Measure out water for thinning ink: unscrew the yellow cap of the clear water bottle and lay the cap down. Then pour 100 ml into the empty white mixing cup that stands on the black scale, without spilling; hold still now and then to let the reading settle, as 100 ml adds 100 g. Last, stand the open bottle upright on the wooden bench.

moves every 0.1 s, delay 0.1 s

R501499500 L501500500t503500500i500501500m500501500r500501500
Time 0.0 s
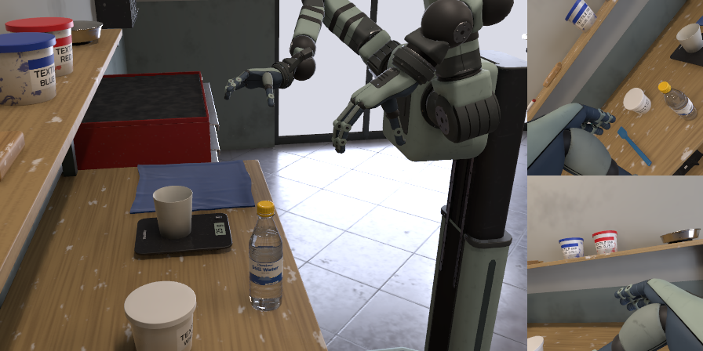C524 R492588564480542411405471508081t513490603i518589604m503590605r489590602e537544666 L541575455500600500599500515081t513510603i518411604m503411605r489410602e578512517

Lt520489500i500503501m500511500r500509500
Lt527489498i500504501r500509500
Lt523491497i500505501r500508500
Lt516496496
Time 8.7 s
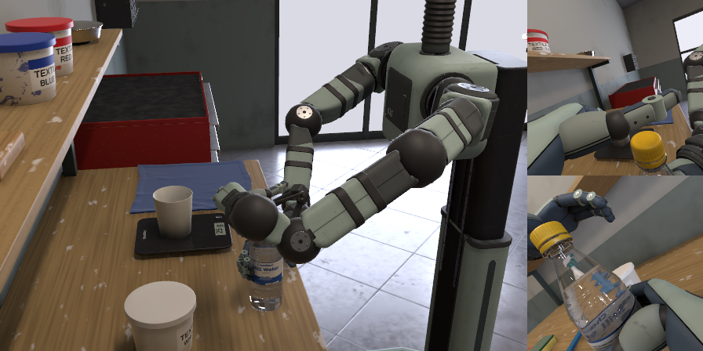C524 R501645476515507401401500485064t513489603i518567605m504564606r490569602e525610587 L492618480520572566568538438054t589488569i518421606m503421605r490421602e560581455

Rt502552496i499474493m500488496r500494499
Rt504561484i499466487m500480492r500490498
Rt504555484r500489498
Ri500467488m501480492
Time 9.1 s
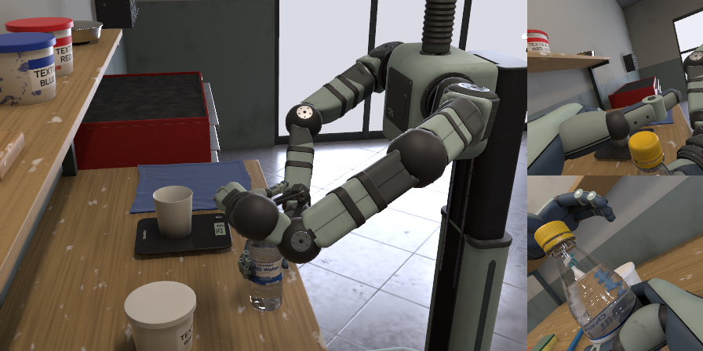C524 R502645476515507401401500485045t513507605i517565605m503565606r489568602e525610587 L493618480520572566568538438054t589488569i518421606m503421605r490421602e560581455

Rt503549485
R501500502
R501501502500500501500
R502502502500500502500
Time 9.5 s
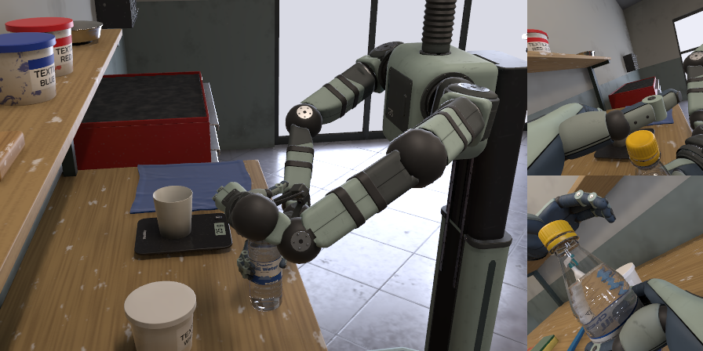C524 R501645476515507401401499485043t514509605i515564604m503564605r489567602e525610586 L492618480520572566568538438054t589488569i518421606m503421605r490421602e560581455

hold
R501502502500501501500t501549485
R500502502500501501500
R500502502500500501500
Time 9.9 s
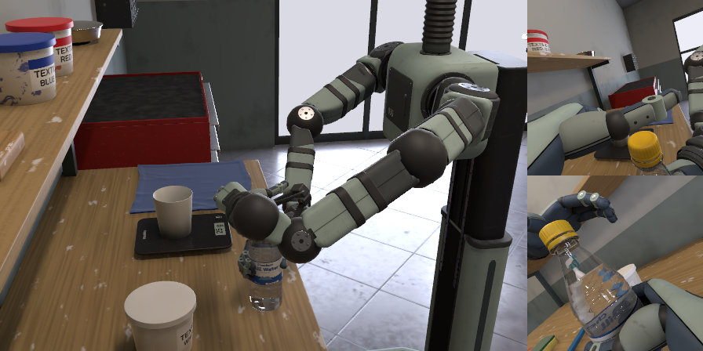C524 R502645476515507401401496485043t514509605i515565604m503564605r489567602e526611586 L493618480520572566568538438054t589488569i518421606m503421605r490421602e560581455

hold
hold
Rt499549485r502490498 L504504504
L507509505
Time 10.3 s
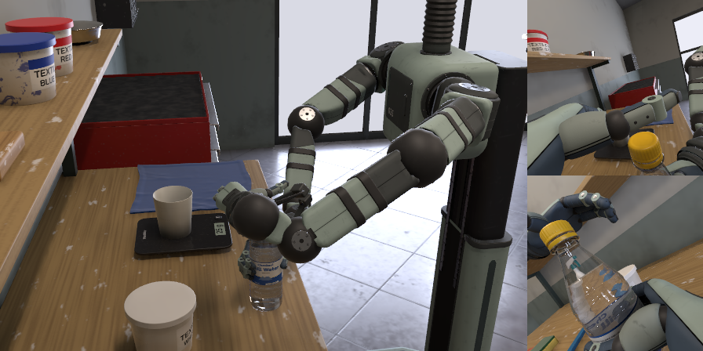C524 R502645476515507401401495485043t515509605i515565604m503564605r489567602e526611586 L493618480520572566568538438054t589488569i518421606m503421605r490421602e560581455

L510514507
L512517508
L513518509
Rt498549485m501481493 L512517509500499500500
